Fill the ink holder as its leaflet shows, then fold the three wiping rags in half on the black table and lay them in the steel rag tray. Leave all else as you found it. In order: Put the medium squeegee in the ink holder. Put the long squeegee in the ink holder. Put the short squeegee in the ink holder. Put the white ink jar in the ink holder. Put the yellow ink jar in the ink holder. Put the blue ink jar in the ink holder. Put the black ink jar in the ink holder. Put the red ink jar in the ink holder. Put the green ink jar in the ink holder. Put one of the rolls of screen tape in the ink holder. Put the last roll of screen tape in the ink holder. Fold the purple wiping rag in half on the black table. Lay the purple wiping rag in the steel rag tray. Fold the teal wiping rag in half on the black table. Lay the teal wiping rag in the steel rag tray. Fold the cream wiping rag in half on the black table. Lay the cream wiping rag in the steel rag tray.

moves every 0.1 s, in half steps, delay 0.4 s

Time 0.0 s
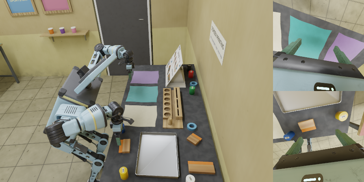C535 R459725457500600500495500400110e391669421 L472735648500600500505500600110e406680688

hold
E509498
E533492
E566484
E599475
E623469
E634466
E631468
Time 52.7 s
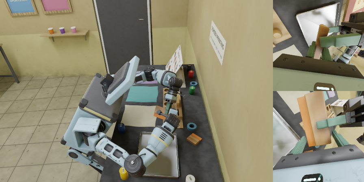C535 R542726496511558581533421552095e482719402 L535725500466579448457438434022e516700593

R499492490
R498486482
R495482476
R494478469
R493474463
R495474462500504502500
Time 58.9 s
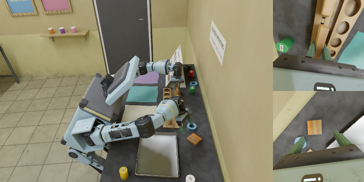C535 R569749485533591473436500423096e498694446 L572753606500600500401500513022e500706632

R500500502
hold
hold
hold
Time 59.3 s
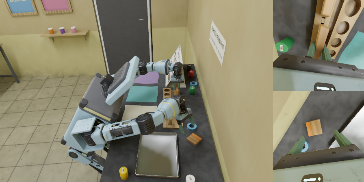C535 R570750486527591468424499435096e499695451 L572753606500600500401500513022e500706632

L502500500
L502500498
L502502498
hold
L500504500
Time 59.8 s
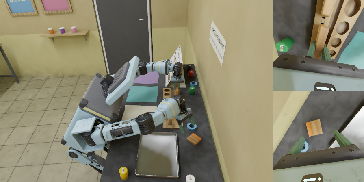C535 R570750486527591468424500435096e499695451 L572752606500600500401500513022e500706632

L500506500
L500506500
L500506500
L498506500
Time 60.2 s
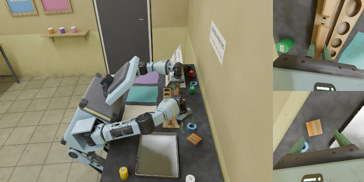C535 R570750486527591468424500435096e499695451 L573753606500600500401500513022e500707631

L498506500
L498506500
L500508500
L500508500
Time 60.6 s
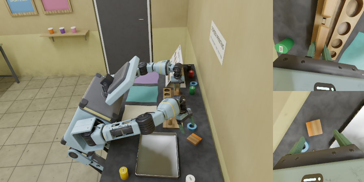C535 R570750486527591468424500435096e499695451 L573754606500600500401500513022e500707631

L500508500
L500508500
L500508498
L500508500
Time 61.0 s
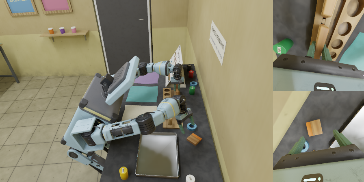C535 R570750486527591468424500435096e499695451 L572756606500600500401500513022e500708632

L500506502
L500506502
L500506500
L500506500
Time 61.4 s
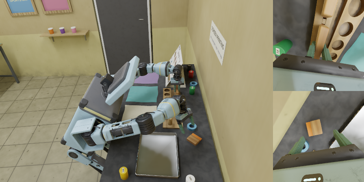C535 R570750486527591468424500435096e499695451 L572758605500600500401500513022e500709632

L500508500
L500500500
hold
hold
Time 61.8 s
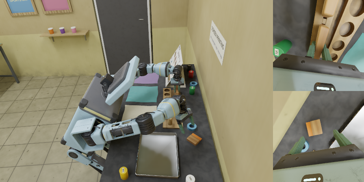C535 R570750486527591468424500435096e499695451 L572759606500600499401500513022e500709632

hold
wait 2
L500500500502500500524
hold
hold
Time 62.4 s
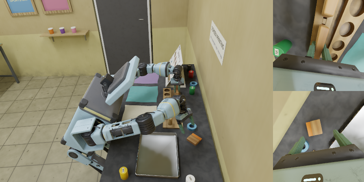C535 R570750486527591468424500435096e499695451 L572759606500600499401500513022e500709632

hold
hold
hold
R502502500 L500496500
R502504502 L500492498
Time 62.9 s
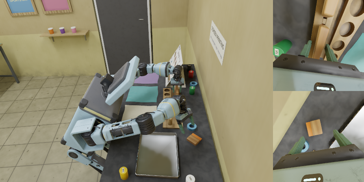C535 R570750486527591468424500435096e499695451 L572759606500600500401500513046e500709632

R504508501 L500482498
R504512501 L500474500
R506516501 L500464500
R508518503 L500456498
R508518503 L497454492498498502500
